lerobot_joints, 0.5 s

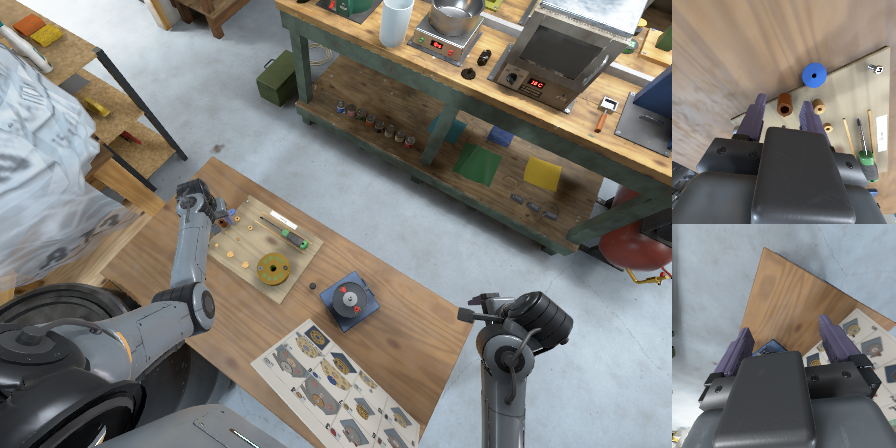R joints 1 16 -19 113 40 -114 40, 401 -245 252, 0 0 -100, -86 -52 0, 94. L joints 11 7 44 61 7 -74 -5, 362 551 38, 0 0 -100, 73 -69 0, 50. Torso joints 707. Base. Camera 210 27 965, 33 18 -93, 47 -88 0
{"right_j1.pos": 1.0, "right_j2.pos": 15.5, "right_j3.pos": -18.5, "right_j4.pos": 112.6, "right_j5.pos": 40.3, "right_j6.pos": -113.7, "right_j7.pos": 40.1, "right_grip.pos": 100, "left_j1.pos": 10.6, "left_j2.pos": 7.4, "left_j3.pos": 43.7, "left_j4.pos": 61.2, "left_j5.pos": 7.4, "left_j6.pos": -73.9, "left_j7.pos": -4.8, "left_grip.pos": 53, "t1.pos": 707.0, "forward.pos": 0.0, "left.pos": 0.0, "turn_left.pos": 0.0}

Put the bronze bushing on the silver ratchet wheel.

{"right_j1.pos": 1.0, "right_j2.pos": 15.5, "right_j3.pos": -18.5, "right_j4.pos": 112.6, "right_j5.pos": 40.3, "right_j6.pos": -113.7, "right_j7.pos": 40.1, "right_grip.pos": 100, "left_j1.pos": 10.8, "left_j2.pos": 7.6, "left_j3.pos": 43.7, "left_j4.pos": 60.4, "left_j5.pos": 7.4, "left_j6.pos": -73.3, "left_j7.pos": -4.8, "left_grip.pos": 11, "t1.pos": 707.0, "forward.pos": -0.1, "left.pos": 0.0, "turn_left.pos": 0.0}
